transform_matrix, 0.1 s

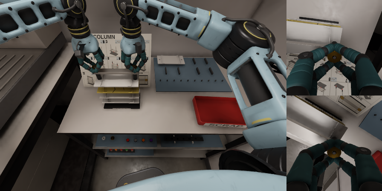R 510 -76 252, -1 1 -100, 26 -96 -1, 0, tips 19 -5 129, 19 6 130, -19 5 130, -19 -7 130. L 550 83 251, 0 0 -100, 13 99 0, 0, tips 19 6 130, 19 -6 130, -19 -6 130, -19 6 130. Base. Camera 127 -19 573, 58 -14 -80, -24 -97 0
right matrix: 0.965 0.263 -0.005 0.510 0.263 -0.965 0.005 -0.076 -0.004 -0.006 -1.000 0.252; gripper: 0.000; thumb: 0.019 -0.005 0.129; index: 0.019 0.006 0.130; middle: -0.019 0.005 0.130; ring: -0.019 -0.007 0.130
left matrix: -0.991 0.134 0.000 0.550 0.134 0.991 0.004 0.083 0.000 0.004 -1.000 0.251; gripper: 0.000; thumb: 0.019 0.006 0.130; index: 0.019 -0.006 0.130; middle: -0.019 -0.006 0.130; ring: -0.019 0.006 0.130
base: 0.000 0.000 0.000

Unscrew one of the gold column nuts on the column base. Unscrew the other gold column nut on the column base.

right matrix: 0.810 0.587 0.001 0.510 0.587 -0.810 0.003 -0.076 0.002 -0.001 -1.000 0.252; gripper: 0.010; thumb: 0.018 -0.014 0.131; index: 0.019 0.014 0.131; middle: -0.019 0.014 0.131; ring: -0.019 -0.014 0.131
left matrix: -0.974 -0.225 -0.002 0.550 -0.225 0.974 0.004 0.084 0.001 0.005 -1.000 0.252; gripper: 0.011; thumb: 0.019 0.014 0.131; index: 0.019 -0.015 0.131; middle: -0.019 -0.014 0.131; ring: -0.019 0.015 0.131
base: 0.000 0.000 0.001
